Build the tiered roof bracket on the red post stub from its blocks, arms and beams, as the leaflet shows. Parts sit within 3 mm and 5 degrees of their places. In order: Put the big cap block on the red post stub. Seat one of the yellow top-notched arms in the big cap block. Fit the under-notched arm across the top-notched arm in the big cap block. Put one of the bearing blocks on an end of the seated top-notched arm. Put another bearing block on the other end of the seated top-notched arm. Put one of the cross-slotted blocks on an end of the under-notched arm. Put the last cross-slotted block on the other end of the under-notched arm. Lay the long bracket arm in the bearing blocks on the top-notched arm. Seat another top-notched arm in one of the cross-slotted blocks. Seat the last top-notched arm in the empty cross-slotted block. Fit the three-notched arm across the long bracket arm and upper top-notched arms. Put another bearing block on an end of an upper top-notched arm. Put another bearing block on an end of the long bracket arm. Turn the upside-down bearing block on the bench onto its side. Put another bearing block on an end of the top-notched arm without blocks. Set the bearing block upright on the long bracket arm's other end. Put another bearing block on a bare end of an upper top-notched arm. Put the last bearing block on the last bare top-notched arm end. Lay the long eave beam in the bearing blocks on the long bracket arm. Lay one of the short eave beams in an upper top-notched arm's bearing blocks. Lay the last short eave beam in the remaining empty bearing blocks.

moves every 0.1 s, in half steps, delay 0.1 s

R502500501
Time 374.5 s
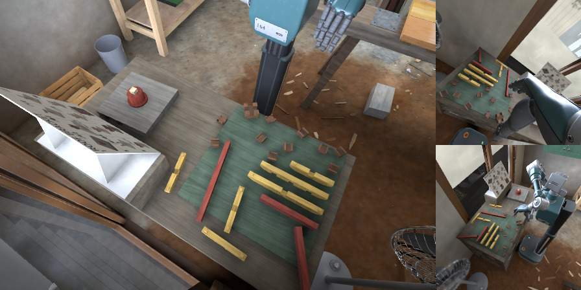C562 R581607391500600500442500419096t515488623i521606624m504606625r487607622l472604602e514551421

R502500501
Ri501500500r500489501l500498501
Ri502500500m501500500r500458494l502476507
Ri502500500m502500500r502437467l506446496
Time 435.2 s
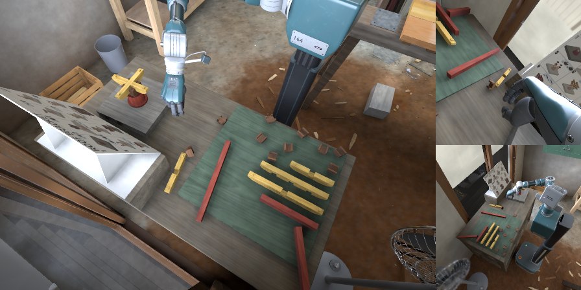C562 R459672381500600500482500402009t516537622i523560624m506562624r490542557l478541552e467619485

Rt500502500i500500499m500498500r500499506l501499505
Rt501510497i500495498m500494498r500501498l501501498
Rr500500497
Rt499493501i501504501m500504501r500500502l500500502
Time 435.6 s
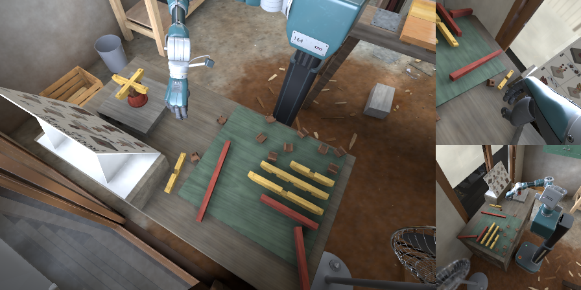C562 R467676377500600500485500401006t516539622i523560624m506560624r490541563l479540557e467620483

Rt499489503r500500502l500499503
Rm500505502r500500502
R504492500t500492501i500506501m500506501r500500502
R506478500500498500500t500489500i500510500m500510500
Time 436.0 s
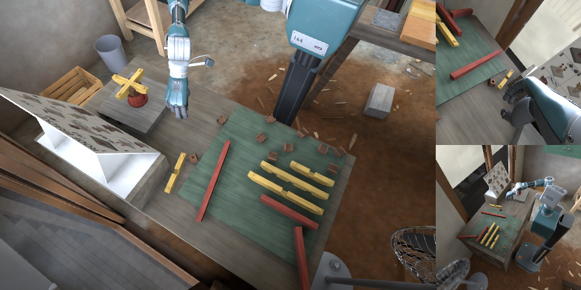C562 R467677377500600500485500401020t515530624i524564625m506565625r490540565l479539559e467620483

R517472500500492500500t500485500i500514500m500514500r500500501
R539482498502478501500t500486500i500513500m500513500
R565494497502464501500
R592500494502450501500m500504500
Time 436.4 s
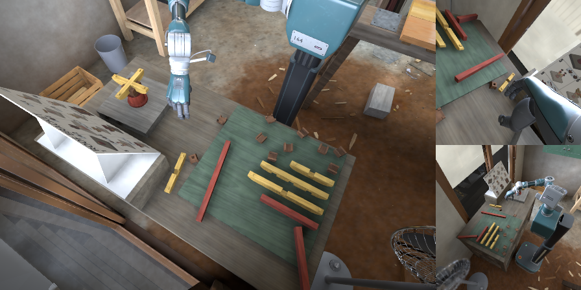C562 R472672377500600501496501400051t515514624i524580625m506580625r490540566l479539559e466620482

R609502494502442501500e493502474
R613502496502438501500i500501500e492504465
R610504497502438501500e492504454
R610508497502440501500
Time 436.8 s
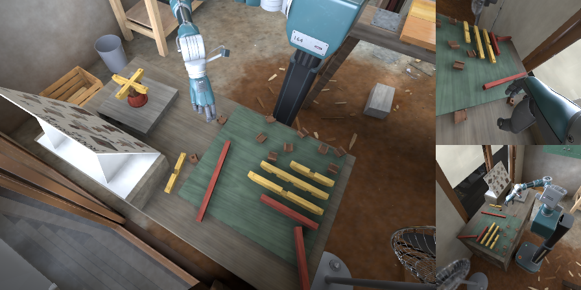C562 R494673376499600502539502408056t515511624i524582625m506582625r490540566l479539559e465621474

R610510497501440503500
R611512499501438503500
R612514497502438501500
R611516495502440501500
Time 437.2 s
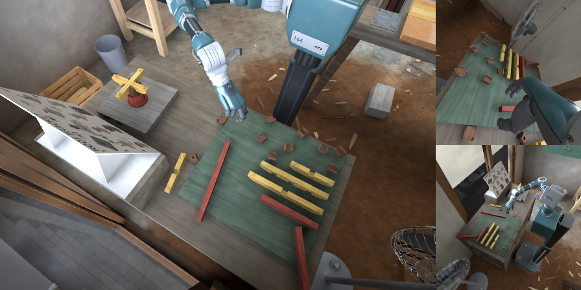C562 R518676375496600502575504435056t515511624i524582625m506582625r490540566l479539559e464624458

R612518493501440503500e510516399
R613520496501440503500e519516392
R613522500501440503500e528520391
R614524504499438502500e539524391
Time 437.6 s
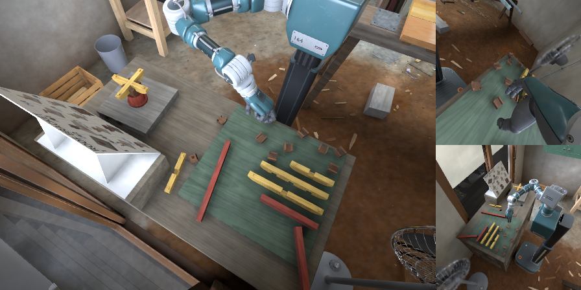C562 R544680374493600500598507480056t515511624i524582625m506582625r490540566l479539559e468628435

R612526504499438502500
R611530499499440502500
R612534497499440502500
R611534495497440501500
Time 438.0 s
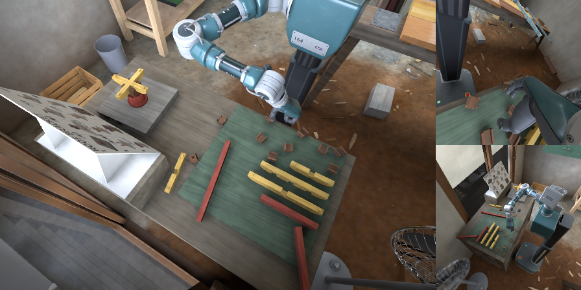C562 R565686374492600497598508520056t515511624i524582625m506582625r490540566l479539559e481634410

R602534496497446501500e590522410
R582534497499456502500e579520432
R555536497500470500500e556520459
R526538499
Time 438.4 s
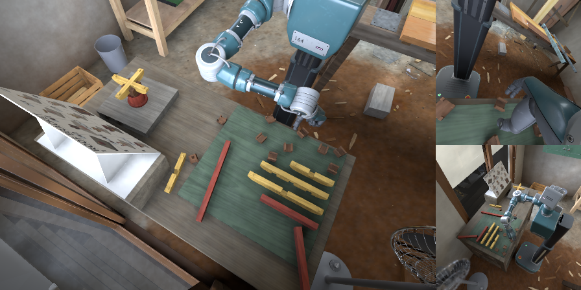C562 R585695373493600493583509556056t515511624i524582625m506582625r490540566l479539559e498639395

R506534500498498499500
R500518500498500499500
hold
hold
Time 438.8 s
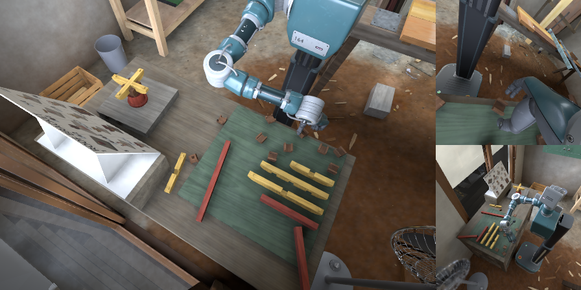C562 R586699372494600493582509557056t515511624i524582625m506582625r490540566l479539559e499641395

hold
hold
R499516502502502494500
R499532502506502489500
R497538501505500491500
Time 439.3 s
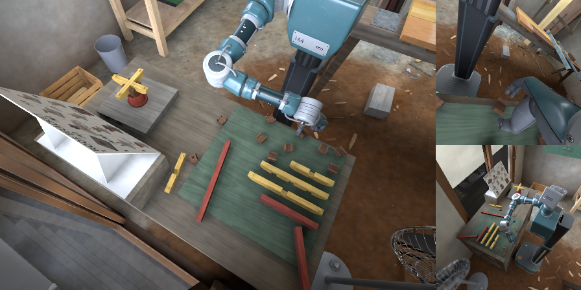C562 R586702373498600495583505556056t515511624i524582625m506582625r490540566l479539559e499645397

R500534500502500494500
R502520501
R502508501
hold
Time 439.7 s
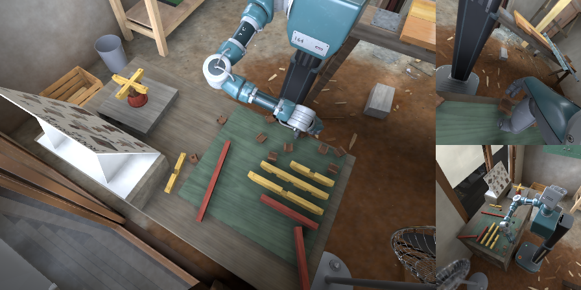C562 R586707373500600496583502556056t515511624i524582625m506582625r490540566l479539559e499648399

hold
Rt500503500i500497500m500497500
Rt500509500i500492500m500491500
Rt500512500i500488500m500488500
Rt500511500i500488500m500488500
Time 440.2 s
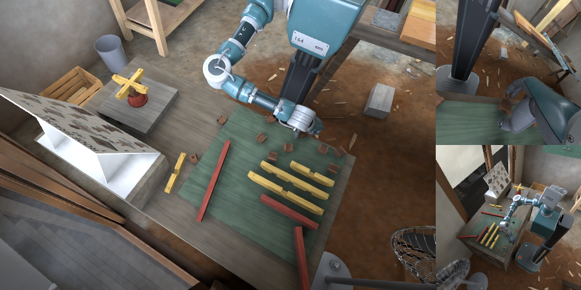C562 R586707373500600496583502556045t515517624i524577625m506576625r490540566l479539559e499648399

Rt500510500i500490500m500495500
Rt500503500m500495500
Ri499499499m500498499
Rt501507498i499497499m500496498r500500498l500501498
